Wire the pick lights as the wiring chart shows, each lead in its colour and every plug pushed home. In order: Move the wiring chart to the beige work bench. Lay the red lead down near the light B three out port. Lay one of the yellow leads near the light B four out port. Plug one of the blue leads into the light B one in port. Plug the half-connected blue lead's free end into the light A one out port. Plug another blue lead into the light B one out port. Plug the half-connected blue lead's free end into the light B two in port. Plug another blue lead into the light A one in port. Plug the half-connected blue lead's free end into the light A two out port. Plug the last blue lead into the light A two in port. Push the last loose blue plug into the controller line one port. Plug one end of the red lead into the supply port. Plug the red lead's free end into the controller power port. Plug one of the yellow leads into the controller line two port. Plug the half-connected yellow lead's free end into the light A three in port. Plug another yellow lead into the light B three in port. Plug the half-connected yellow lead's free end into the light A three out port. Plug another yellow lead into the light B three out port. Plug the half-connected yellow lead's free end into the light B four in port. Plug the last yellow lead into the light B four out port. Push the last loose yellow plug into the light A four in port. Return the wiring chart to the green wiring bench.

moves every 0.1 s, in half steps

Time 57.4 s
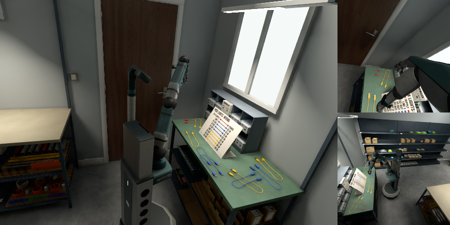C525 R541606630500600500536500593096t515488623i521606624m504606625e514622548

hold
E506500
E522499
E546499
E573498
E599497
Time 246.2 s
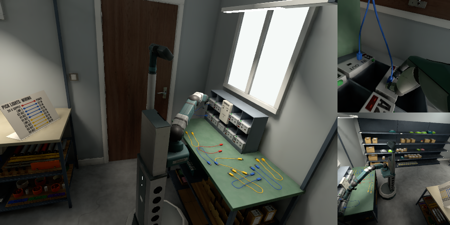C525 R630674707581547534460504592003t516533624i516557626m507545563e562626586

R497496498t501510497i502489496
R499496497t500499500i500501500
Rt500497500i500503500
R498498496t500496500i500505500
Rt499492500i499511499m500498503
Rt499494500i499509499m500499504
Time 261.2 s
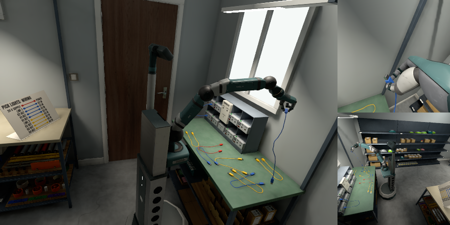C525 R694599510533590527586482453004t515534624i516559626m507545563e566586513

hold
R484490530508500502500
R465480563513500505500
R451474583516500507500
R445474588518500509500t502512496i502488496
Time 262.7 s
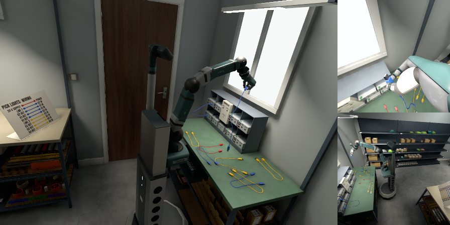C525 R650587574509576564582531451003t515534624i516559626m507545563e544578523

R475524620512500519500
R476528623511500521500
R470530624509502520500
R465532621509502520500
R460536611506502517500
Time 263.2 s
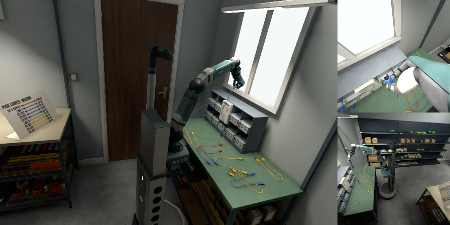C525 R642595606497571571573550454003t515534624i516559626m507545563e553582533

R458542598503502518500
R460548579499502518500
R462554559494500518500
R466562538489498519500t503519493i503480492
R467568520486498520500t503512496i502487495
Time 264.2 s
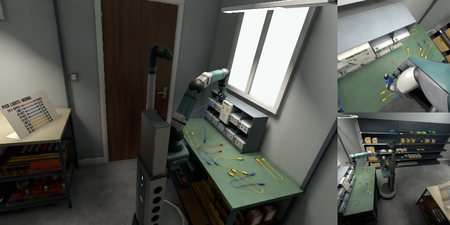C525 R618631623472578556553561442004t516534624i516559626m507545563e554586544

R439578501483500518500t502519493i504481493
R441578502483500518500t502520492i504479491
R441578502481498517500t502522491i503477490
R441578502481498517500i501476490
R439578501480498514500t504522492
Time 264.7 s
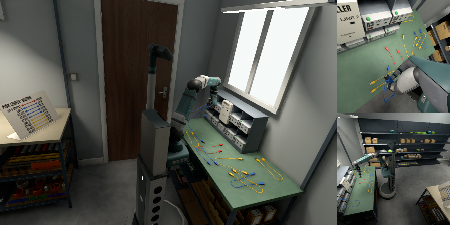C525 R601653623459581542544558431003t515535624i516559626m507545563e552586548

R442578500480498514500i504477490
R443580501478498513500
R446582501478498513500
R450582498477500512500t503516495i497483493
R452584499477500512500t505509497i495489496
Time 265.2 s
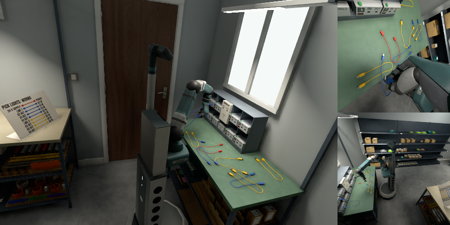C525 R587673622450582527539549422002t514535624i521559626m507545563e553591556

R454584503475498511500i496489496
R463584508476500509500i500490497
R478582513480502507500
R505576524485504505500
R532570536489506503500t500512496i501488496
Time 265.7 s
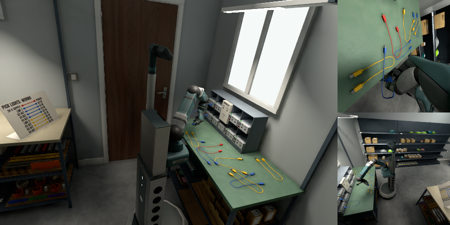C525 R580697626444582510534534412004t518534624i516560626m507545563e557604571

R554566542493508503500i502488496
R564562541497508501500t500514496i502486495
R562560532500508500500t500516495i503483494
R556560524503508499500t500518494i503481493
R545560518503506499500t501520492i504479491
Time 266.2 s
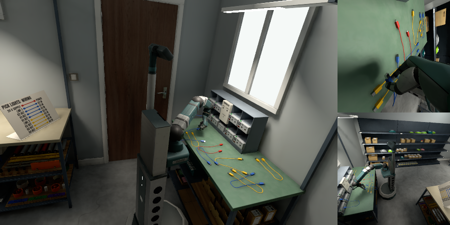C525 R595715635443582511528532409003t518534624i516559626m507545563e568628583

R538556514501506498500t501522491i504477490
R535546512
R533534511503504499500
R530524508501504498500i498476489
R527520509501504498500t506514495i496482492
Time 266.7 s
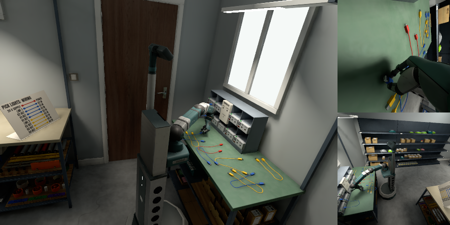C525 R604725638444582514524532408002t512536623i520559626m507545563e574645585

R523516509t507508498i495488496
R518512506500502500500t508509497i499489496
R510506503t505511497i500490497
Rt501508498i501493498
Rt498503499i500498499
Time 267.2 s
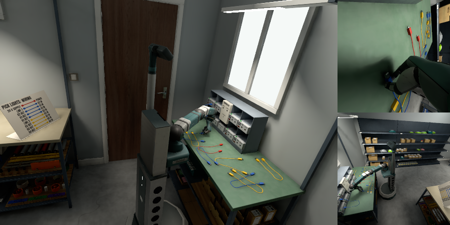C525 R607727640444582515523532408004t519533624i516559626m507545563e576654586

Rt498499500i500501500
Rt498497500i500503500
Rt499496500i500506500
Rt499488500i500515500m500498504
Rt498489500i499517500m500499504
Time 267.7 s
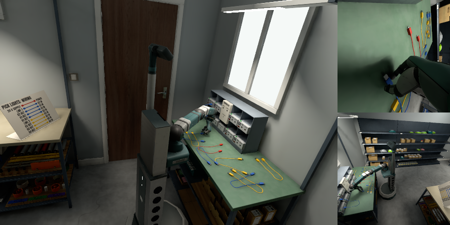C525 R607727640444582515523532408015t517524625i516564625m507544565e576654586

Rt498494500i499517500m500500506
R501502498t499500500i499514500m500500506
R501504498i500512501m500500506
R501502498i500511501m500499505
R507490497
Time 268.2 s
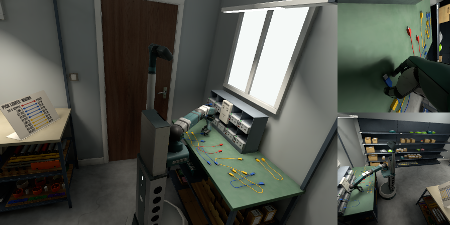C525 R607726640444582515523532408022t515522625i515573624m507544573e576654586

R512474495500502500500i500509502
R515460495i500500501
R515452495500502500500i500492500
R514454497500502500500i500491500
R511462497500502500500
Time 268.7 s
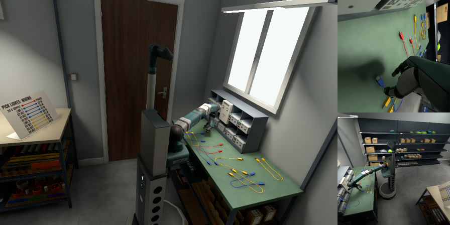C525 R611715639445582516521533408022t515522625i515574626m507543574e578652584

R507480497
R501494498
R500500500500500500500
hold
R500496500501500498500
R502478501508500495500
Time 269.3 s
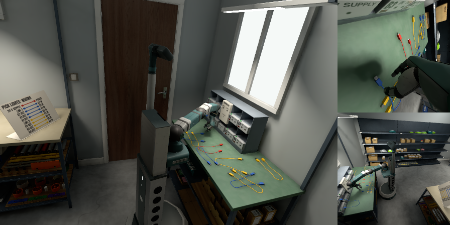C525 R612713639445582517521533408021t515522625i515573626m507543574e578650584

R502458501512500491500
R498446499521494489500
R495446497526486488500
R490456497531474491500
R488470497533458492500
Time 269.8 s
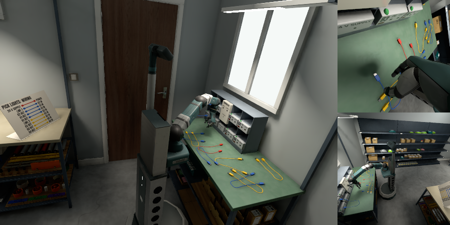C525 R611701639450582528534549419021t515522625i515573626m507543574e572622576

R487484499534446494500
R487494499532436493500
R487500499529432490500
R487502499529430487500
R486502501526430483500
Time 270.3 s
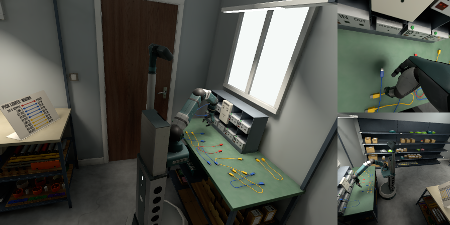C525 R607699638442579518573561470021t515522625i515573626m507543574e566606568

R486502501523430481500
R485500502519430479500
R483500501519430476500
R483500501516430472500
R482500499516430470500
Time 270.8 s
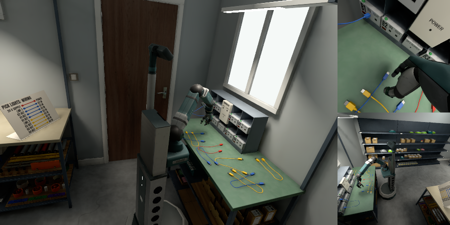C525 R603700638454589498583544535021t515522625i515573626m507543574e560598562

R481500500512432468500
R479500499512434465500
R479502499508434463500
R479502499507436460500
R478502498507438457500
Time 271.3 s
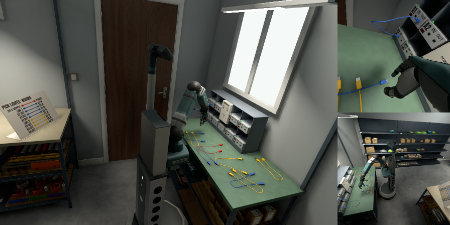C525 R600701637488599489558516580021t515522625i515573626m507543574e553592557

R478504498506438455500
R478504498504440454500
R479504497504442451500
R478508494503444448500
R478508494502446445500
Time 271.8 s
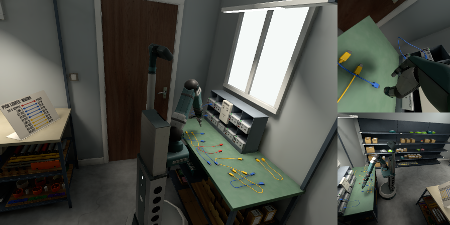C525 R596701637537593500507497600021t515522625i515573626m507543574e548588554

R480508495502450443500
R481510496500454442500
R486518496500460444500
R490526497501468452500
R498538499500478465500
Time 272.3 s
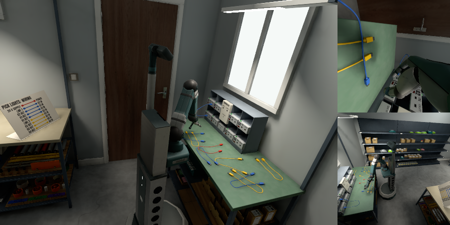C525 R593705637576560527462506592021t515522625i515573626m507543574e548591559

R503548502500488477500
R508554502
R510550503
R508534502501500498500
R504518500
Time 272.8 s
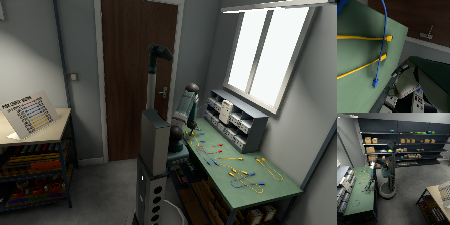C525 R595716638580551531458510590021t515522625i515573626m507543574e553600569

R501508498500500500500
R500502500
hold
hold
R508508502501504503500
R518516506501506505500
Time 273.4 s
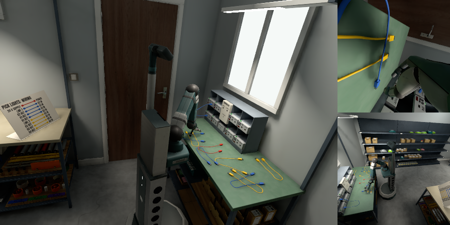C525 R595718638580551531459510590021t515522625i515573626m507543574e554602570

R525524508502508508500
R528526507504510509500
R528526507502510508500
R524524507501508505500
R518520506
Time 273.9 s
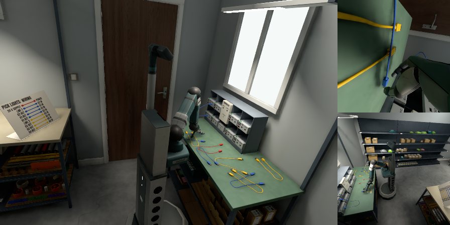C525 R602725640579556525466506594021t515522625i515573626m507543574e559608574

R511516504501502503500
R508514502
R506512501500500500500
hold
R500502500500500500500
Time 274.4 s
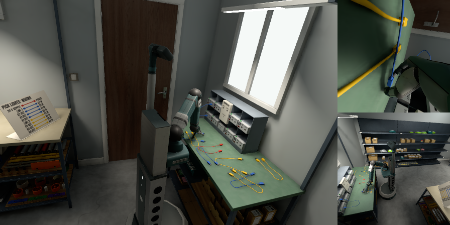C525 R605728640578557524467505594021t515522625i515572626m507543574e561611576

Rt500504500i500494500
hold
Rt500505500i501493500
Rt500505500i501492500
Rt500505500i501492500
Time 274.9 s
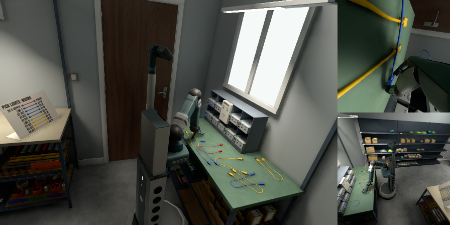C525 R605729641578557524467505594012t516528625i515566626m507543574e561611576

Rt500505500i501492499
Rt499505500i501491499
Rt499505500i501492499
Rt500503500i501495500
Rt501508497i502490496m500500499
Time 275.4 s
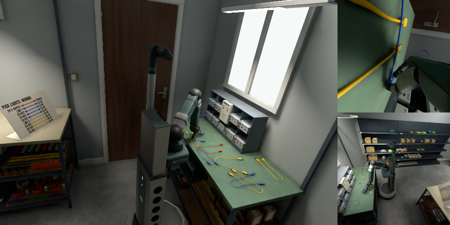C525 R605728641578557524467505594005t515532625i515560627m507543574e561611576

Rt502517494i503482493m500500497
Rt503524491i505476489
Rt503523491m500500497
Rt503523491m500500497
Rm500500497
Ri505476490m500500497
hold
R500500500m500500497
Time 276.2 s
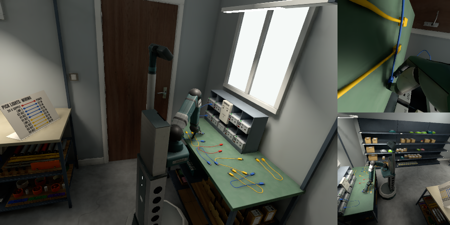C525 R605729640578557524467505594002t515534624i516558626m507544568e561611576

R500488500
R498472499t502520493i504479491m500500497
R490446497500498500500t502513496i503486495m500500497
R482422494t501510497i502488496m500501498
R476404493501496498500m500501498
